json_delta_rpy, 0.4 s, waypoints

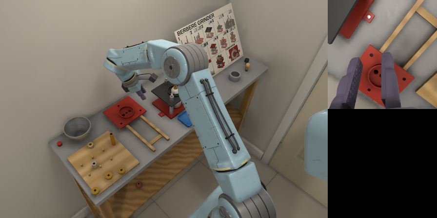R 615 -119 961, -27 -32 -91, -75 66 -1, 27. Base. Camera 19 331 1705, 49 -46 -74, -69 -73 0

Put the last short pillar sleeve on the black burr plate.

{"arm": {"position": {"x": -22.5, "y": 145.7, "z": -33.3}, "rotation": {"roll": 0.0, "pitch": 0.1, "yaw": -23.3}}}
